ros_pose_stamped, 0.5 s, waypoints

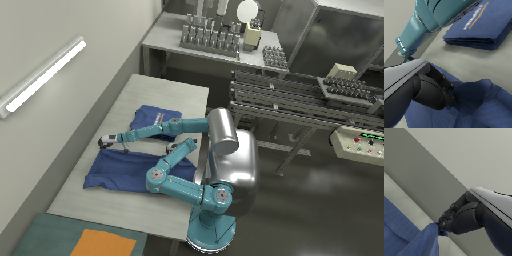R 822 -71 81, 53 11 -84, 82 18 54, 0, tips 14 39 125, 22 48 125, 4 48 126. L 368 -95 110, -1 0 -100, -94 33 1, 0, tips 15 -37 124, 22 -51 126, 5 -51 124. Base. Camera 267 682 1219, 1 -69 -73, -98 -15 13
right_pose: {position: {x: 0.8219, y: -0.0709, z: 0.0814}, orientation: {x: 0.603, y: 0.745, z: 0.220, w: 0.180}}
right_gripper: {position: 0.0000}
right_thumb: {thumb_x: 0.0137, thumb_y: 0.0394, thumb_z: 0.1253}
right_index: {index_x: 0.0216, index_y: 0.0483, index_z: 0.1250}
right_middle: {middle_x: 0.0043, middle_y: 0.0483, middle_z: 0.1259}
left_pose: {position: {x: 0.3680, y: -0.0951, z: 0.1102}, orientation: {x: 0.578, y: -0.816, z: -0.002, w: 0.005}}
left_gripper: {position: 0.0000}
left_thumb: {thumb_x: 0.0145, thumb_y: -0.0369, thumb_z: 0.1245}
left_index: {index_x: 0.0223, index_y: -0.0507, index_z: 0.1256}
left_middle: {middle_x: 0.0047, middle_y: -0.0506, middle_z: 0.1243}
base: {forward: 0.0000, left: 0.0000, turn_left: 0.000}

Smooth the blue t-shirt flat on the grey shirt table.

right_pose: {position: {x: 0.8169, y: -0.0478, z: 0.0719}, orientation: {x: 0.607, y: 0.743, z: 0.218, w: 0.178}}
right_thumb: {thumb_x: 0.0185, thumb_y: 0.0723, thumb_z: 0.1100}
right_index: {index_x: 0.0178, index_y: 0.0283, index_z: 0.1150}
right_middle: {middle_x: 0.0051, middle_y: 0.0370, middle_z: 0.1195}
left_pose: {position: {x: 0.3678, y: -0.0642, z: 0.0928}, orientation: {x: 0.577, y: -0.816, z: -0.003, w: 0.005}}
left_thumb: {thumb_x: 0.0189, thumb_y: -0.0657, thumb_z: 0.1115}
left_index: {index_x: 0.0193, index_y: -0.0312, index_z: 0.1165}
left_middle: {middle_x: 0.0049, middle_y: -0.0427, middle_z: 0.1202}
base: {forward: -0.0002, left: 0.0000, turn_left: 0.000}
